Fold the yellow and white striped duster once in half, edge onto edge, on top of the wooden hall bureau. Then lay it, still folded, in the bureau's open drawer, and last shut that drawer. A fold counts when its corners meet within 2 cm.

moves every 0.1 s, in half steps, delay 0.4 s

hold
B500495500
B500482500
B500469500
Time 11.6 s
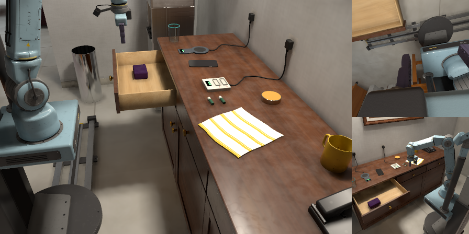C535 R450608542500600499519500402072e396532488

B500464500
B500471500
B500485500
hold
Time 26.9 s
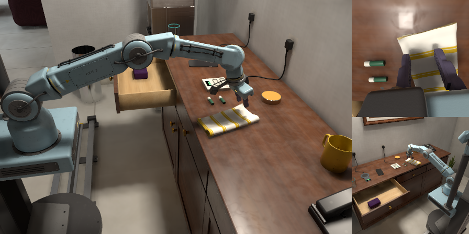C535 R567653490527596511546497411040e472592473

R468496477492464503500
R472500477492464503500
R472500477494464503500
R472500477494464503500
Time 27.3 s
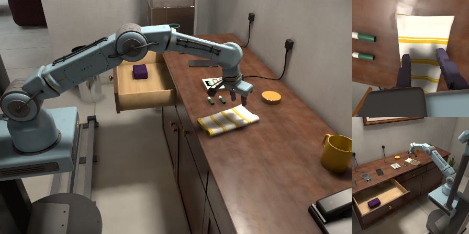C535 R560650484522597513569494428040e469583467

R470500477492464503500
R470500477492464503500
R470502475492464503500
R470504477494464503500
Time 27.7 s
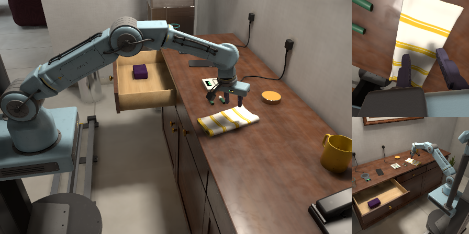C535 R553649479516598513586492450040e467578462

R470502477494464503500
R470504475492464503500
R470504475492464503500
R470504477492464503500
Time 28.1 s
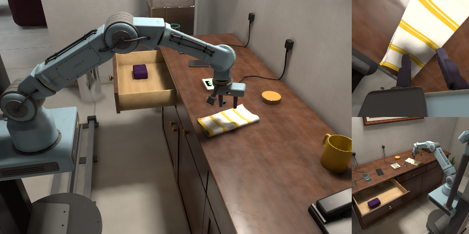C535 R547650475511599511596492473040e465575459

R468508477492464503500e489484493
R468508477494464503500
R468508477494464503500
R470512475492464503500
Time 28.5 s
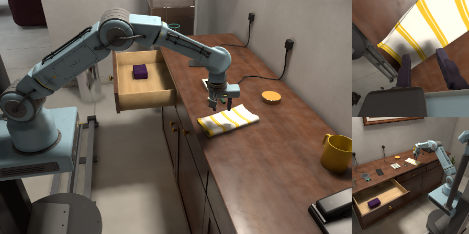C535 R541650470506600508600494501040e462571455

R472512477492466503500
R481506486496480502500
R494502495
hold
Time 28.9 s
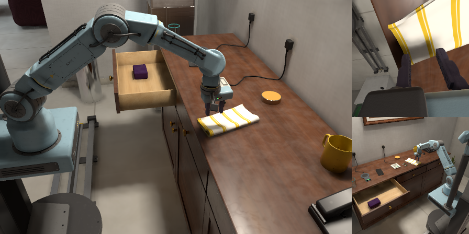C535 R533652464501600503595498532040e459566452

R500500500500500502500
hold
hold
R503522506500502500500
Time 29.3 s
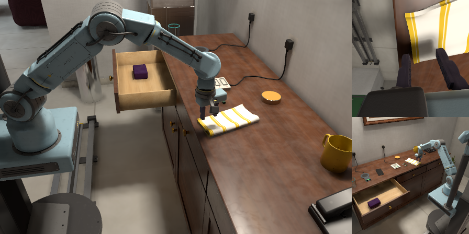C535 R529654461500600500590500544040e458565451

R507542511
R507550509500502500500
R504540504
R500534502500502500500
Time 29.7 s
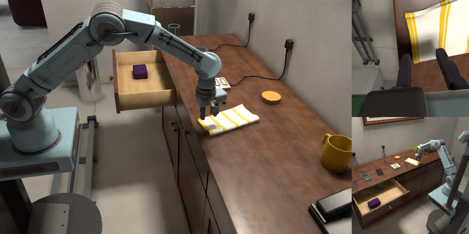C535 R530654461500600500590500544040e459566451

R502526502500502500490
R508516505
R513510507500500500481
R517510510
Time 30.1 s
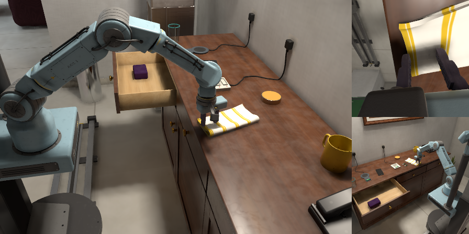C535 R531663463499600500590500543040e462570452

R517510510500500502489
R517510508
R515510507500500502485
R512510505
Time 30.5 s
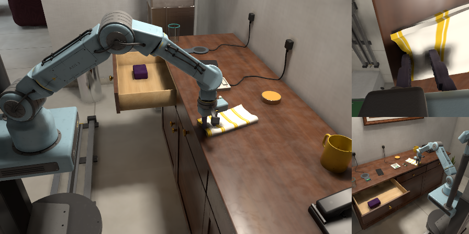C535 R533665464500600500591500542020e464573453

R508510503
hold
R502512500
hold
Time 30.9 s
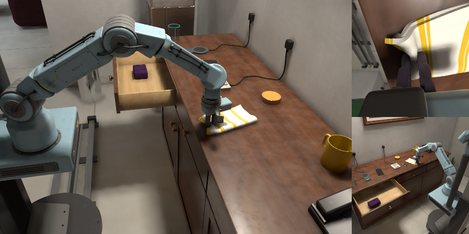C535 R536665466500600500591500542009e466576454

hold
hold
hold
R504480502500514500500
R510448503500530500500
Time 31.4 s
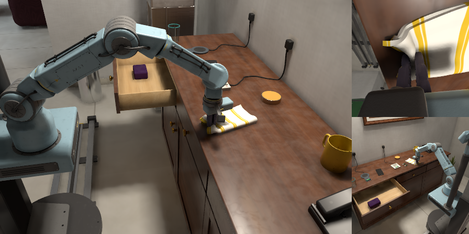C535 R537665466500600500591500542007e466577454

R514426505500536500500
R518420506500538500500
R519424510500536500500
R515426509500536500500
R503424508500538502500
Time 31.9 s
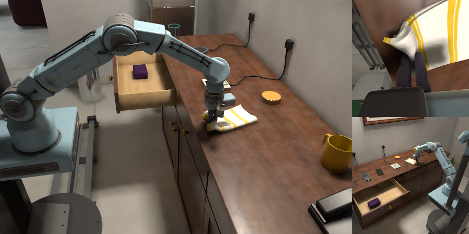C535 R539655467500600500597500525007e464574456

R489422509500538502500
R477424512500536500500
R468426517500536500500
R462440521500538502500
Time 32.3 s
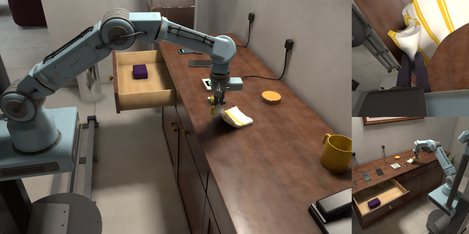C535 R541639469500600500600500497007e462571460

R456456522500538502500
R449464528500538500500
R441468533500538500500
R436472539500536500500
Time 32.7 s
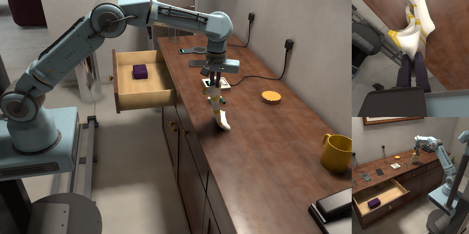C535 R535623472500600500595500470007e455562463

R432476542500536500500
R428482544500538502500
R430488544500538502500
R434492544500538502500
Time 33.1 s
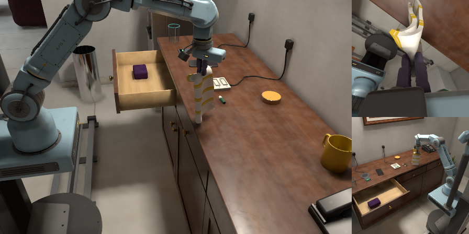C535 R522616479500600500583500444007e443551467

R434496544500538500500
R436500544500538500500
R438502547500538500500
R440504547500538502500
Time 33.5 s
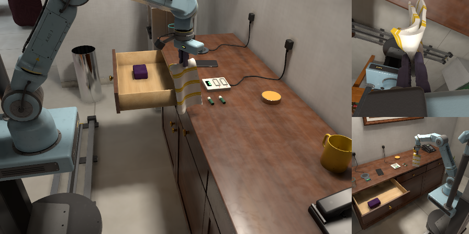C535 R507613489500600500564500423007e430543471

R437504549502538502500
R442506547502536500500
R448508542500532500500
R468506525500520502500
